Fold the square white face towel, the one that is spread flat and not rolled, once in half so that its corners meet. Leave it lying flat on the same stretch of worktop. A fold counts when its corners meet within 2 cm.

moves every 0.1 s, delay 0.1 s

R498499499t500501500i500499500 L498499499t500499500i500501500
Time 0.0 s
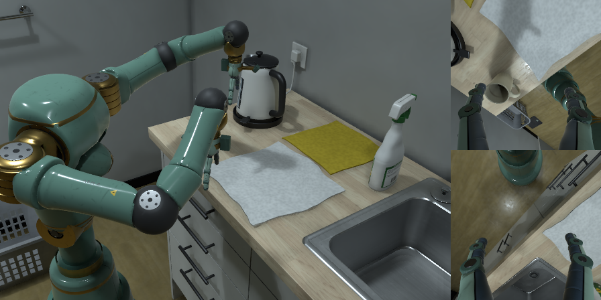C533 R492649457500600499522501598083t500451596i500549597e467632404 L506640538500600500478500402083t500550596i500451597e455623564

R499500501501503501500t500509500i500488500 L501500499500499498500t500490500i500512500
R500501504501509503500t500512500e501493502 L506501499499497496500t500488500i500512500
R501503509502515506500t500511499i500490499e502487504 L512503499499495494500t500489500i500511500
R503504513503521508500t500508499i500490499e502488507 L517505499499493491500t500492500i500510500
R503505515504525508500t500506500i500489500e502493508 L519507498499491489500t500494500i500511500
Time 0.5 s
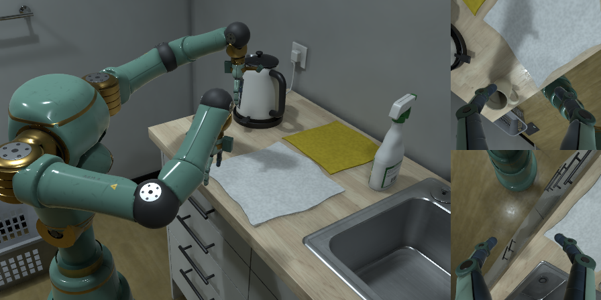C533 R493651461492600503542501591059t500465596i500535597e468628406 L511641538509600499485501401059t500536597i500465597e455624564

R502505515505525508500t500505500i500488500 L520507498499491489500t500495500i500511500
R503506514506525508500t500505500i500495500 L520508498499491489500t500495500i500504500
R503506515507525507500t500506500i500495500 L520509499500491490500t500494500i500505500
R502507515507525505500t500507500 L520509499500492490500t500493500
R503508515507525505500t500502500i500489498 L520510498500492490500t500498500i500511498
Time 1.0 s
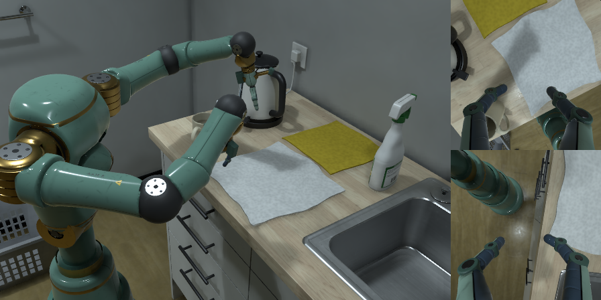C533 R495654470484596521580500560039t500473596i500524597e469631410 L524647537528596501502500400040t500526597i500476597e457626562

R503508515508525504500t500517496i500472489 L519511497501491490500t500483495i500529488
R502509515508526503500t500509499i500490498 L520512498501491491500t500498500i500499500
R501509515507526502500t500499501i500510503 L521512498501491491500
R501510515507525502500t500492502i500517505 L521512498501491492500
R502510514508525501500 L520512498502491492500
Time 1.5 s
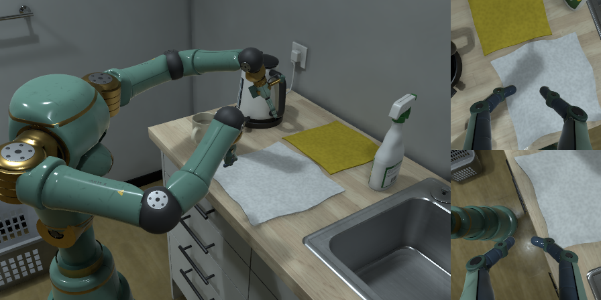C533 R498659479493591540599500516028t500479596i500518596e468638410 L536653537543590509519500402031t500523597i500480597e461629559

R502510515507525500500 L520513498502491492500
R502510515506525499500 L519514497502492493500
R502511516507525499500e498509503 L519515498502492494500
R502512516506525499500 L520516499502491494500
R502512515505526498500 L520518499503491494500
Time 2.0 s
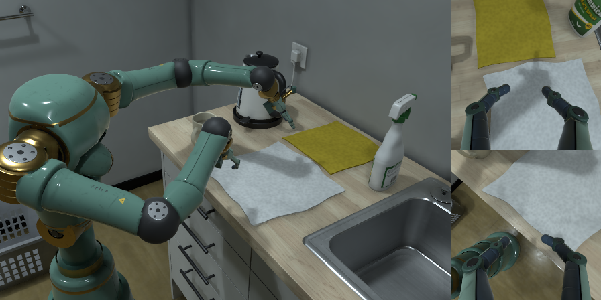C533 R501666488516585549595500468035t500477596i500522597e467644411 L548662536552583520536500407035t500523597i500478597e468633553

R501513515505526497500 L520518498503491494500
R501513515504525497500 L519517497502491495500
R501514516503525498500 L519517497502491496500e517506477
R501515516503526498500 L520518498502492497500
R501513514502522498500 L517516498501493497500
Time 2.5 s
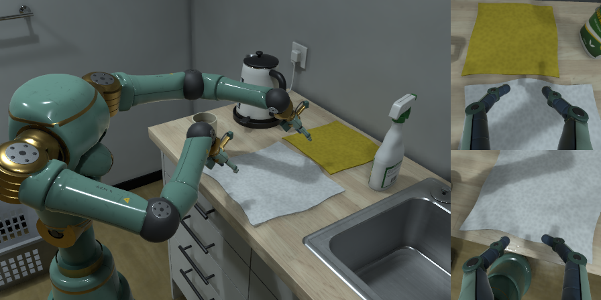C533 R503674497543581541569500427035t500477596i500522597e465651420 L560672536554578532551500414035t500523597i500478597e476637542

R501509511501517499500 L512513498501494498500
R500505506501511499500 L506507499501496499500
hold
hold
L498498499
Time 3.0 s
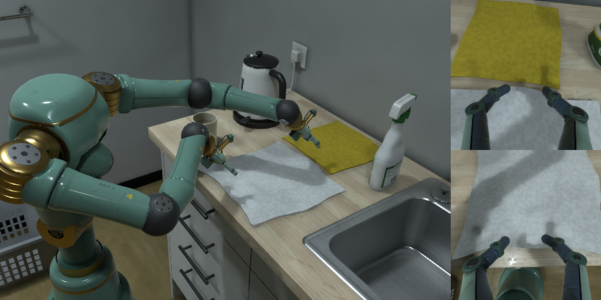C533 R504677500550580534556500417035t500477596i500522597e464653426 L564677535553577536556500417035t500523597i500478597e480639536

hold
hold
R498498498
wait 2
R499502499 L498502499
R502516496 L500516497
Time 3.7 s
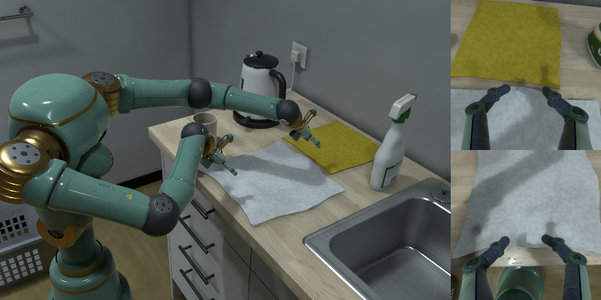C533 R503677500550580534556500417035t500477596i500522597e464653425 L564677535553577536556500417035t500523597i500478597e480639536

R505529494e496510497 L501530495
R504532496 L500533495
R501528498 L499528498
R499520499 L498519500
R499513500 L497512500
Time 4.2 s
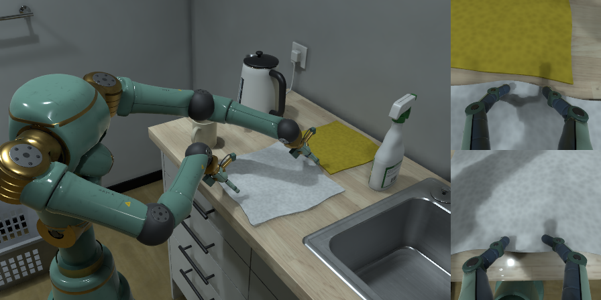C533 R506692499550580534556500417035t500477596i500522597e461659425 L565692534553577536556500417035t500523597i500478597e481646530

R499508500 L497507500
R499505499 L498504499
L498502499
hold
Lt500500499
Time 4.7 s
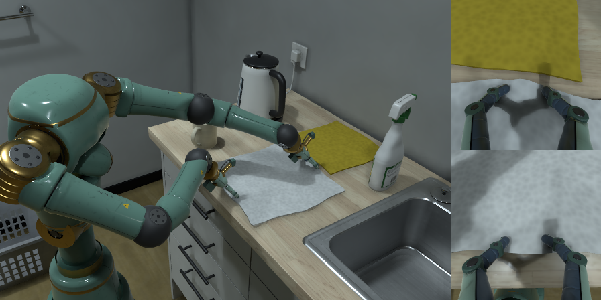C533 R506694499550579534556500417035t500476596i500522596e461661425 L565695534554576536556500417035t500523596i500477596e481647528

Ri500501501 Li500499500
Rt500505500i500496500 Lt500495500i500505500
hold
Rt500505500i500495500
Rt500505500i500495500 Lt500495500
Rt500505500 Lt500495500i500504500
Rt500505500i500495500 Lt500495500i500504500
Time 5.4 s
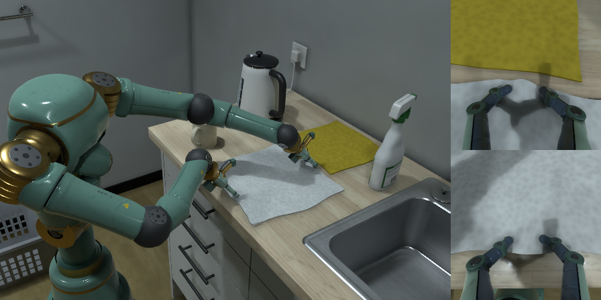C533 R506694499550579534556500417025t500482597i500518597e461661425 L565695534554576536556500417027t500518596i500480596e481647528

Rt500505500 Lt500495500
Rt500505500i500495500 Lt500495500i500504500
Rt500505500 Lt500495500
Rt500506500i500495500 Lt500495500i500500501
Rt500506500 Lt500494500
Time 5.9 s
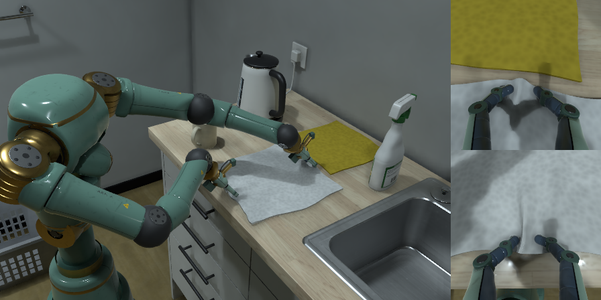C533 R506694499550579534556500417014t500489597i500514597e461660425 L565695534554576536556500417020t500513597i500482596e481647528

Rt500506500i500495500 Lt500494499i500499500
Rt500506500i500495500 Lt500494499
Rt500506500i500495500 Lt500494499
Rt500507499i500494499 Lt500495500
Rt500502499i500493499 Lt500496500
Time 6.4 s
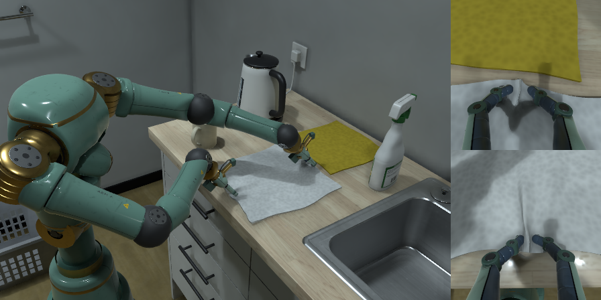C533 R506694499550579534556501417007t500494598i500512598e461660425 L565695534554576536556500417013t500505596i500481596e481647528

Ri500492499 Lt500495500
Lt500495500
Rt500507497i500492497 Lt500495500i500499501
Rt500514493i500483491 Lt500497498i500506500
R499501500t500521488i500475484 L497501501t500491493i500517495
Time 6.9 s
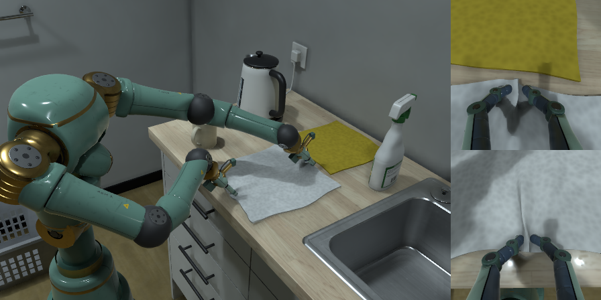C533 R506694499550579534556500417004t500494597i500509598e461660425 L565695534554576536556500417009t500500597i500480596e481647528

Rt500522486i500472481 Lt500485489i500526489
Lt500485489i500527487
Li500525488
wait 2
R498499499t500521485i500472480 L498498498t500485489i500526487
R498497499t500522485 L499495497
R499490497 L501488494
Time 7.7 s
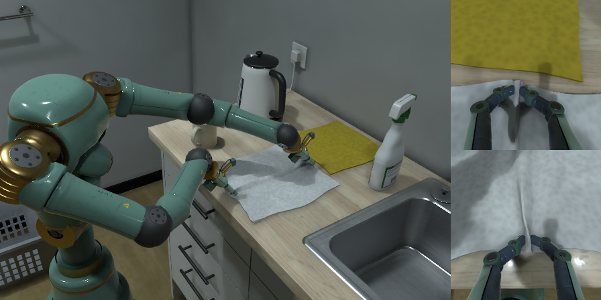C533 R506694499550580534556500417001t500496597i500508597e461660425 L565695534553577536556500417001t500497594i500485595e481646529

R499481495 L504480491
R501472490e508485492 L506471487
R505465486e510480489 L507465485
R506468485 L507468484
R506473486 L506473485
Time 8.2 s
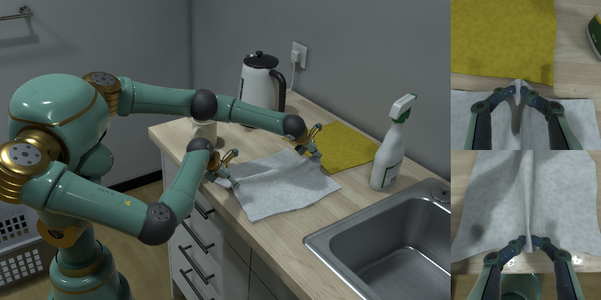C533 R508681494550580534556500417001t500496597i500508597e464653420 L569681528553577536556500417001t500497594i500485595e484640524

R506475486 L505475486
R508475484 L505475485501500499500
R512469478 L509469478504500494500
R516464472 L513464471508500488500
R515468473 L512469472510500486500
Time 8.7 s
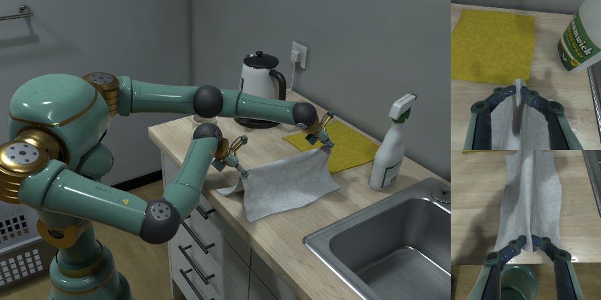C533 R514666485550580534556500417001t500496597i500508597e466645413 L575666518558572539556500417001t500497594i500485595e488633513

R510477478e502484487 L508477478509500486500
R504487488e501490492 L503487488506500491500
hold
R499499500
hold
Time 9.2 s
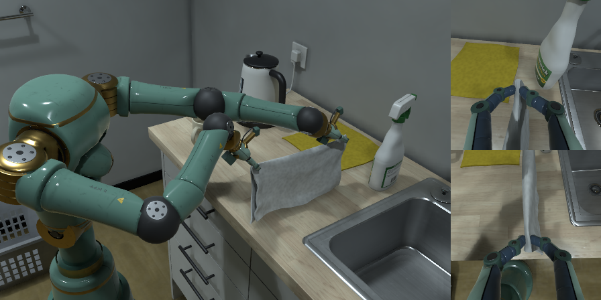C533 R518657477550580534556500417001t500496597i500508597e467641409 L580658511568557546556500417001t500497594i500485595e488632507

hold
hold
hold
hold
R497500499
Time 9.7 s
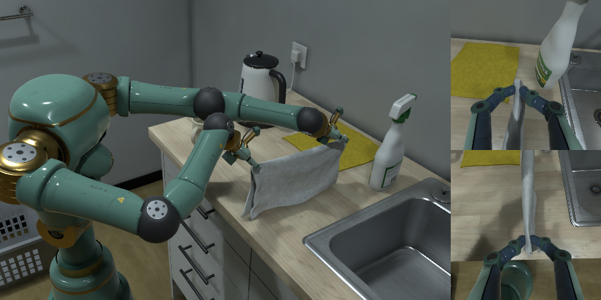C533 R518658477550580534556500417001t500496597i500508597e467641409 L580658511568557546556500417001t500497594i500485595e488632507

hold
R498499499
hold
hold
hold
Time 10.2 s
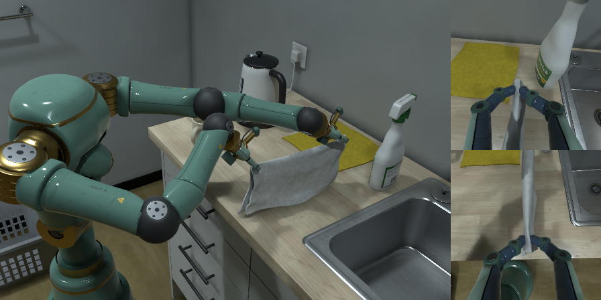C533 R518658477550580534556500417001t500496597i500508597e467641409 L580658511568557546556500417001t500497594i500485595e488632507

hold
hold
hold
hold
hold
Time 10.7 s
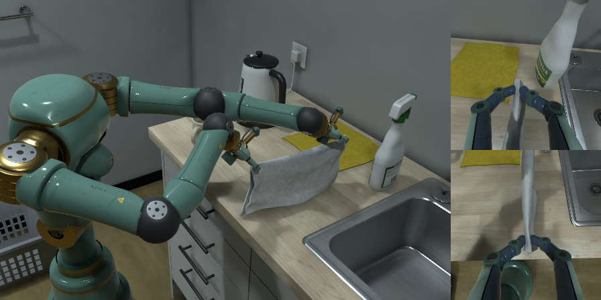C533 R518658477550580534556500417001t500496597i500508597e467641409 L580658511568557546556500417001t500497594i500485595e488632507

hold
hold
hold
hold
hold
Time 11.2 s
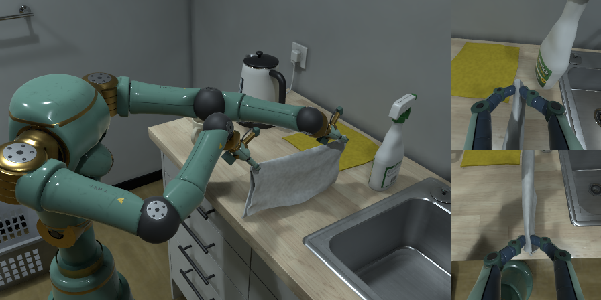C533 R518658477550580534556500417001t500496597i500508597e467641409 L580658511568557546556500417001t500497594i500485595e488632507

hold
hold
hold
hold
hold
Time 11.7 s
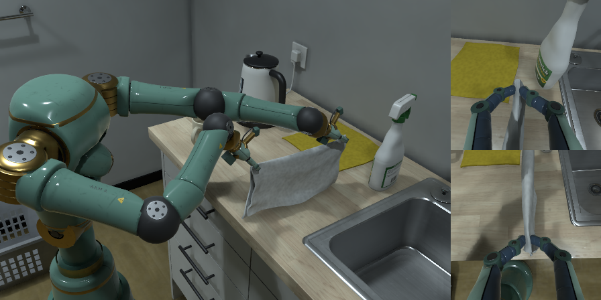C533 R518658477550580534556500417001t500496597i500508597e467641409 L580658511568557546556500417001t500497594i500485595e488632507

hold
hold
hold
R495500504 L493499505497500503500
R493501508 L491500510495500507500
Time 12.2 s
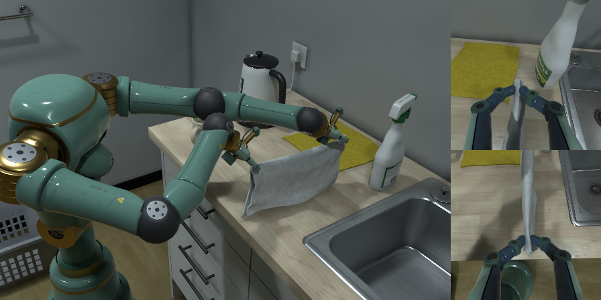C533 R518658477550580534556500417001t500496597i500508597e467642410 L579658511568558546556500417001t500497594i500485595e488632508

R491501511 L490500513495500508500
R490503512 L489502513494500508500
R486511518 L486510520493500510500
R482520524 L483520526493500511500e495504521
R481528529 L481527529496500507500e493509530
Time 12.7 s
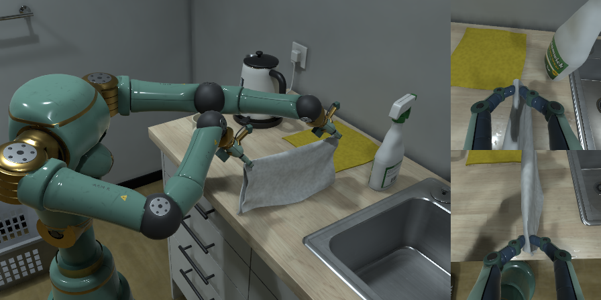C533 R512662486550580534556500417001t500496597i500508597e467645416 L575663520556574538556500417001t500497594i500485595e487632518

R481533530 L480531529e489517534
R482535528500500500500 L480534527
R482536526 L481535525
R482534524 L482533524
R483530522e492513520 L483530523
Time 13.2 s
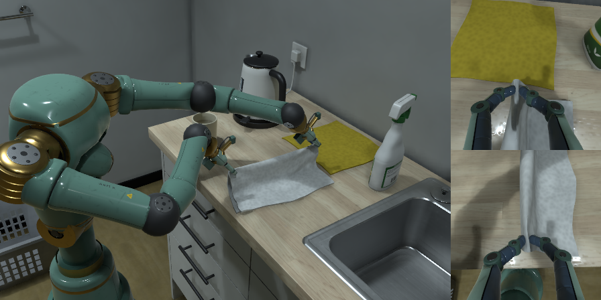C533 R503681502550580534556500417001t500496597i500508597e463655428 L565681536553577537556501417001t500497594i500485595e480641535

R486523519e494507518 L485523520
R489516516 L488515516
R492510511 L491509511
R494506506 L493506507
R497502503 L496503503
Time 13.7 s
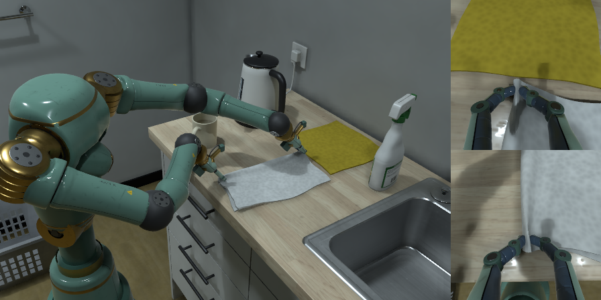C533 R498691511550580534556500417001t500496597i500508597e461658435 L560691545553576537556501417001t500497594i500485595e476644541

R498500500
hold
L498498499
hold
Rt500521486
R499499499t500512492i500481488 L498498499t500495495i500518492
R499498499t500492499i500501498 L498497499t500514502i500502500
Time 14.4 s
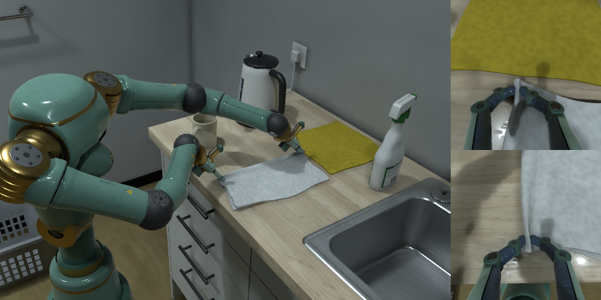C533 R497692512550580534556500417001t500496597i500508597e460659436 L559692546553577536556501417001t500497594i500485595e475645541

R499497499t500478500i500517500 L498496499t500528502i500489501
R499496499t500476500i500521500 L498496499t500529502i500485502
R499493499 L498493499t500518500i500487501
R499489499t500494499i500508500 L498488499t500506500
R497480499 L496480497
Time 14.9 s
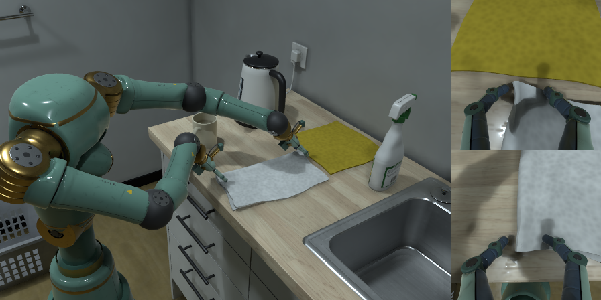C533 R497690512550580534556500417044t500472596i500527596e461658435 L559690546553576537556501417043t500528596i500474597e475644542

R495470499t500501500 L493472496
R491461495e509484497 L489462493
R488456491e510481494 L485456489e494481514
R483457488e508483493 L479455487
R479460487 L475459486
